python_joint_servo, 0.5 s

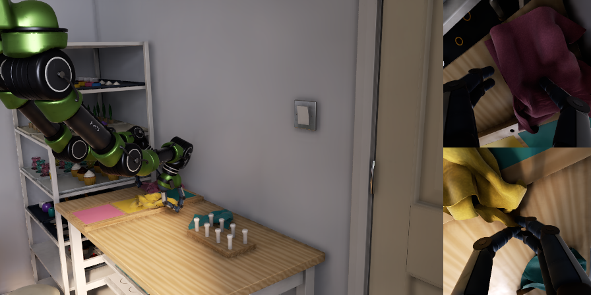R joints -27 40 50 22 -107 46, 610 82 804, 22 0 -97, 93 -29 21, 0, tips 0 -2 144, 12 4 147, -12 -2 144. L joints 22 33 61 -152 72 -65, 679 428 806, 0 14 -99, 79 -60 -9, 75, tips 0 47 145, 12 -45 146, -12 -45 147. Torso joints 600. Base. Camera -204 -1303 1383, 59 78 -21, 80 -60 -3
right.servo_j([-0.476, 0.692, 0.875, 0.390, -1.861, 0.803])
right.gripper.move(0.000)
right.move_thumb(0.000, -0.002, 0.144)
right.move_index(0.012, 0.004, 0.147)
right.move_middle(-0.012, -0.002, 0.144)
left.servo_j([0.382, 0.578, 1.066, -2.649, 1.253, -1.140])
left.gripper.move(0.075)
left.move_thumb(0.000, 0.047, 0.145)
left.move_index(0.012, -0.045, 0.146)
left.move_middle(-0.012, -0.045, 0.147)
torso.move(0.600)
base.move(0.000, 0.000, 0.000)

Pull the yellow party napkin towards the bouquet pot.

right.servo_j([-0.475, 0.691, 0.876, 0.389, -1.862, 0.804])
right.move_thumb(0.000, 0.028, 0.123)
right.move_index(0.012, -0.024, 0.130)
right.move_middle(-0.012, -0.022, 0.131)
left.servo_j([0.385, 0.583, 1.213, -2.560, 1.442, -1.126])
left.move_index(0.012, -0.045, 0.147)
left.move_middle(-0.012, -0.046, 0.147)
